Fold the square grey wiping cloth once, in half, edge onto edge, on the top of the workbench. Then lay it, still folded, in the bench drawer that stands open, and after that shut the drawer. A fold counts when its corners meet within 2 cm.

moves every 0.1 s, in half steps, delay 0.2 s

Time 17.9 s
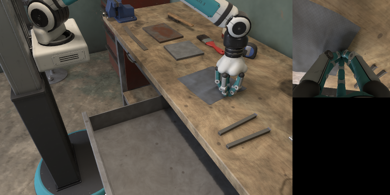C540 R576637418505600492490493401006t500490648i509498650m505509651r493510649l491498648e482533448

Rt500510499r507490498l508502498
Rt500511497m494491495r506490496
Rt500517490i479506489m487481489r513481489l519505490
R496514499t500527482i465510477m478468476r522468476l533509478
R496502499t500534475i455514464m472460463r528460463l543512465
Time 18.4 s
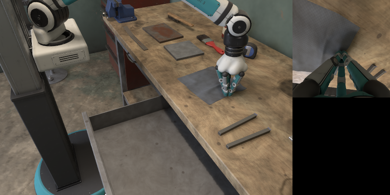C540 R575636419505600492490493401005t500491651i509498651m506509652r494510652l493499651e482533448

R496486499
R496474501
R496468501i457514465
R498478500
hold
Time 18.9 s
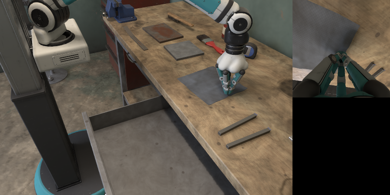C540 R575632418505600492490493401001t500492650i507498651m504507651r495508651l494499650e481531448

Rt500505496i496501498m498496498r503495497l503500499
Rt500504496
Rt500505496r504494497
Rt500518489i477507487m485479486r515478486l522506488
Rt500520489i474508485m484477485r517475484l524507486
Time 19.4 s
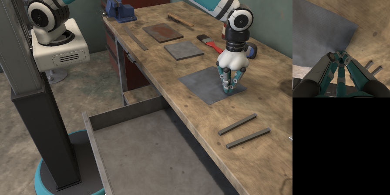C540 R575632418504600492490493401007t500489650i509497651m506509652r493510652l493498651e481530448

Rt500514492i482506491m488483490r513482489l516505491
Rt500507496i492503496m493491495r508490494l506503497
Ri493503496l505503497
Rm492491495r508489494
Ri491504496m491490494r508488494l507503497
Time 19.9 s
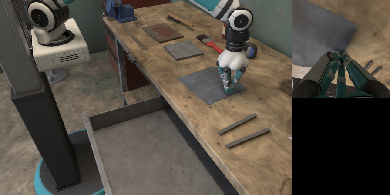C540 R575632418504600492490493401006t500489649i509497651m505508651r494510652l495499650e481530448

hold
Rl507504497
Rt500507495
Ri492504496m491491493l507504496
Rm490490493r510488493
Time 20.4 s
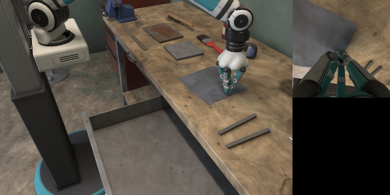C540 R575632418504600492490493401006t500489649i508497651m505508651r494510652l494499650e481530448

Ri493504495
R498498499500502500500t500505496i496503496m492491495r509490494l503503497
R499498496500506500500t500503497i500502497m494494496r506492495l499502498
R499498494500506500500t500498498i508499498m498499495r500500497l492499499
R499498494500504500500t500500499i504501496m497498495r501499496l494500498
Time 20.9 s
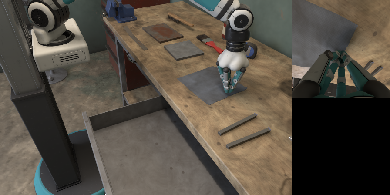C540 R575632418504600492489493401007t500488648i508497651m505509652r494511652l494499650e481531448

R499498496t500497499i506500497m500501495r501500495l494500497
R499498496t500499500i502501498m500501498r503497496l497501499
R501498494t500496500i505499499m502504499r501500497l495500499
R501498494t500498500i502499500m501503500
R499498496t500496500i504498500m502505500r499503498l494499500
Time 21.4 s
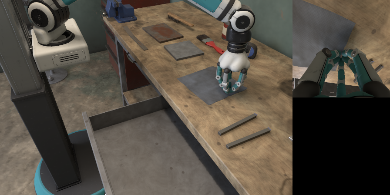C540 R576632417504600492486493401010t500485647i515497647m505508647r492511649l488498647e482532447

R499498496t500499500i501499500m501503500r500501499l497499500
R499498494t500496500i503499500m502505500r498504499l496498500
R499498494t500499500i501499500m502502500r499502500l499498500
R501498494t500496500i504498500m504504500r497504500l496497500
R501498494t500499500i501499500m502502500r498502500l499498500
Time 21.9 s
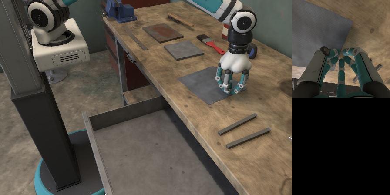C540 R576632415504600492486493401020t500480647i519495646m508514646r491514646l482496646e482533446

R499498496t500496500i504499500m504504500r496504500l496498500
R499498496t500499500i501500500m502502500r498501500l499499500
R499498496t500496500i504499500m504504500r497504500l496498500
R499498494t500499500i501499500m502501500r499501500l499499500
R501498494t500496500i504498500m503504500r497504500l496498500
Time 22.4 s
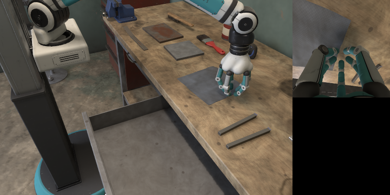C540 R577632413504600492486493401029t500477647i522493646m512518646r487518646l479493646e483534446

R501498496t500499500i501499500m501501500r499501500l499499500
R499498496t500496500i504499500m503504500r497504500l496499500
R499498496t500499500i501500500m501501500r499501500l498500500
R499498496t500496500i504499500m503504500r497504500l495499500
R499498496t500494500i506498500m504505500r496505500l493498500
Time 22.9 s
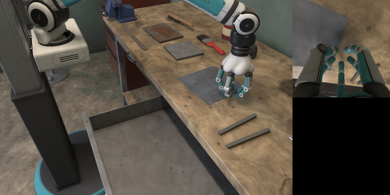C540 R578632412504600492486493401038t500473647i526492646m516522646r484522646l475492646e483535445

R499502496t500490500i509497500m506508500r494508500l491497500
R498510499t500489500i511496500m507509500r493509500l490496500
R498514500t500490500i510497500m506509500r494509500l490496500
R498514500
R498514500i504499500
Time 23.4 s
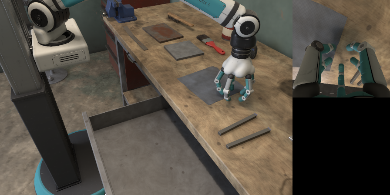C540 R578634411504600492486493401063t500460647i537488646m523532646r477532646l463488646e484537444

R496514501r499501500
R497508503
Rl500500501
R498506500l499500501
hold
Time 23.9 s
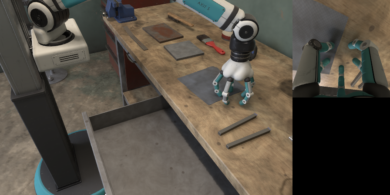C540 R578637411504600492486493401069t500458646i541487646m525535646r475535646l460487646e484538444

Rt500500501i499500500m500499500
R497506503t500501500r501499500l501500500
R495504503t500507498i489503497m494491497r506491497l510503498
R495504505t500513496i481506494m488484494r512483494l519505495
R495504505t500516495i478507492m486481492r513481492l522506493
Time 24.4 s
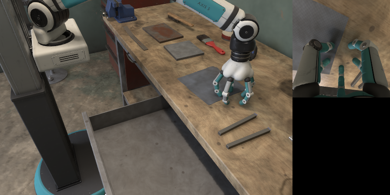C540 R578637411504600493486493401068t500459646i540487646m525534646r476534646l460488646e484538444

R495500505t500513496i483506494m489485494r510486494l517505494
R495498505t500510497i489504496m493490496r507491496l511504495
R495498505t500507499i493502499r505494499l507503498
R495498505t500504501i497501501m499498501r502497501l503501501
R495496505t500488507i514495509m509512509r491512509l486495509
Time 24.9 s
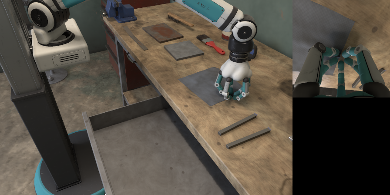C540 R577638412504600492486493401018t500480640i514495638m509512638r491512638l485495638e484537445

R495496505t500491506i514496508m508512509r491512508l486495508
R495498505t500494503i507498505m505507505r495506505l493498505
R493502506t500503499i493502497m496494497r505494497l507502497
R493504506t500510495i482506491m490485491r511485491l516505492
R495502505t500512494i480506489m488483489r512483489l519506490
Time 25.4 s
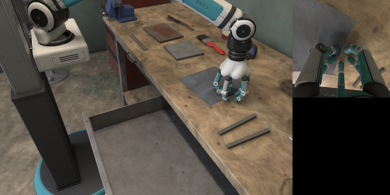C540 R576637414504600492486493401033t500475645i523493645m515520645r486519645l478493645e483536446

R495498505t500509496i487504493m492489493r508488493l513504493
Rm496494497r504494497l507503497
R497498503t500490507i513497509m507510509r493510509l488497509
Rt500493506m506509508r493510508
Rt500496503i505500504m502503503r498503503l496500503
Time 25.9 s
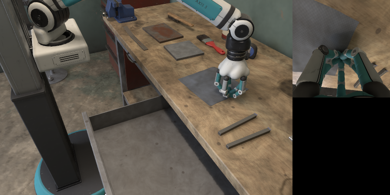C540 R576638415504600492486493401011t500484642i509496640m508510641r494509641l490496640e483535446

R496500501t500506498i489504494m493491494r507490494l510504495
Rt500507496i486505492m491488492r509488492l512505493
R496492501t500504499i493502497m496494497r504494497l506502497
R498478500500502500500t500500501i499501500m499499500r501499500l500501500
R498474500t500498501i502500501m501501501r499501501l498500501
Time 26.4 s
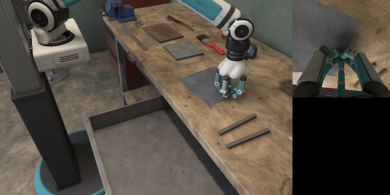C540 R576637415504600492486493401008t500485642i509496641m507509641r494508642l491496641e483535446

R498478500t500496502i506499503m503504503r497504503l494499503
R498486499t500491503i513497504m507510504r492510504l487497504
R501492494t500495503i510498504m505507503r494508503l491498504
R501496494t500494502i509497503m505507502r494508502l491497503
R502498493t500499500i503499501m501503501r498503501l497499501
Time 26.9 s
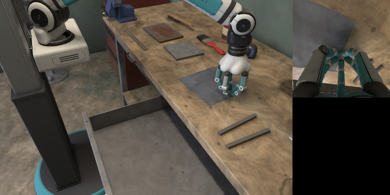C540 R576633414504600492485493401026t500478646i519494645m512516646r488516646l481494646e482534446

R502496493t500496500i505498500m503504500r497504500l495498500
R501498494t500499500i501500500m500501500r500501500l499500500
R501498494t500496500i504499500m502503500r498503500l496499500
R501498494t500499500i501500500m501501500r499501500l499500500
R501496494t500496500i504498500m503504500r497504500l496499500
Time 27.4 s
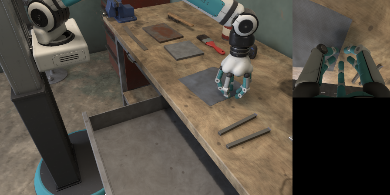C540 R577633412504600492485493401035t500474647i524492646m515521646r485521646l476492647e483535445

R501496494t500499500i501499500m501501500r499501500l499500500
R502496493t500496500i504499500m503503500r497503500l496499500
R502496493t500499500i502500500m501501500r499501500l498499500
R502496493t500496500i504499500m502504500r498503500l495498500
R501498494t500499500i501499500m501501500r500501500l498499500
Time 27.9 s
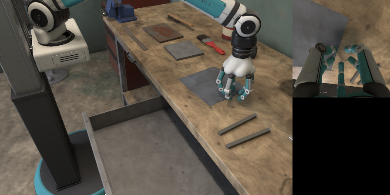C540 R578633410504600492485493401044t500470647i528491646m518524646r482524646l472491647e484537444

R501498494t500496500i504499500m502503500r498504500l496499500
R501498494t500499500i501499500m501501500r499501500l499500500
R501496494t500496500i504499500m503504500r497504500l496499500
R501496494t500499500i501500500m501501500r499501500l499500500
R502496493t500496500i504499500m502503500r497503500l496499500
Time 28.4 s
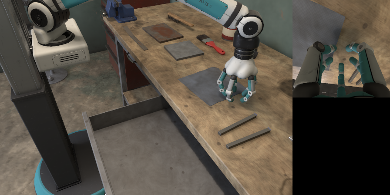C540 R579633408504600492485493401051t500466647i531490646m520527646r480527646l468490647e484539443

R502498493t500499500i502499500m500501500r499501500l499499500
R501498494t500496500i505498500m502503500r498503500l496498500
R501498494t500494500i507498500m504506500r496505500l494498500
R499504496t500490500i509497500m506508500r494508500l491497500
R498514499t500489500i510497500m507509500r493509500l489497500
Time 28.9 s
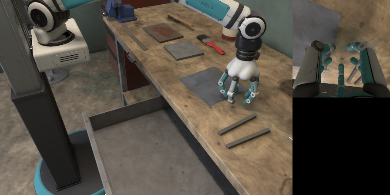C540 R580633406504600492485493401061t500461647i537488647m522531646r477531647l463488647e485541442

R498520500t500489500i511497500m507509500r493510500l489496500
R499522502t500491500i509497500m506508500r494508500l490497500
R497514503
Rt500496500
Rt500496500l494498501
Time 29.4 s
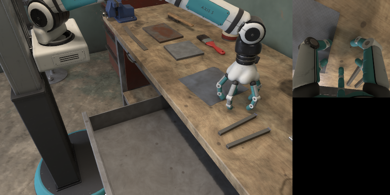C540 R580636406504600493485493401090t500448646i551484647m531543647r468543647l452485646e486543442

Rt500496500l493497501
Rt500496501i501500500l492497501
Rt500498501i499500500m500499500r501500500l495498501
Rt500501501i497501500m498497500r502498500l502500501
R495510505t500505500i492503499m495493499r505493499l508503500
Rt500511498i484505497m490487497r510486497l516505497
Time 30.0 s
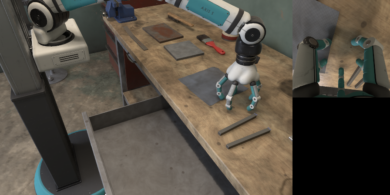C540 R580636406504600493485494401091t500447646i551483647m532543647r468544647l451484646e486544442

R495510505t500518496i477508494m486481494r514480494l524507494
R495508503t500517497i480506495m488483495r512483495l521506495
Rt500510499i490503498m494491498r506491498l511503498
R495502503t500501501i499500501m499499501r501499501l501500501
Rt500496502i506498503m503505503r497505503l492498503
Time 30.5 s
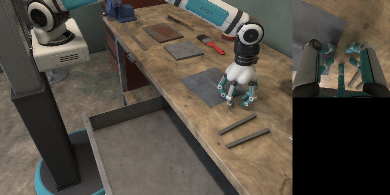C540 R580638407504600493485494401044t500467643i527491641m517523641r483523641l476492641e486543442

R493502506t500490504i513496505m508511505r492511505l484495505
R493502506t500493504i509497504m505508504r495508504l489496504
R493504506t500491504i507498502m504506502r496506502l489496503
R493506506t500494503i501500501m500500501r500500501l494498503
R494508508t500496502
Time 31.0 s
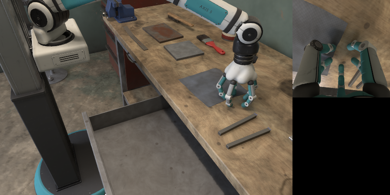C540 R579637407504600493485493401060t500464645i537488646m523532646r477532646l466489645e485542442

Ri499500500m500499500r500499500
R494510508t500498501i498500500m499499500r501498500l499499501
Rt500505499i489503497m494491497r506491497l508501498
R493510506t500511497i481506493m489484493r512484493l516504495
R493510506t500514495i477508490m486481490r514481490l521505492
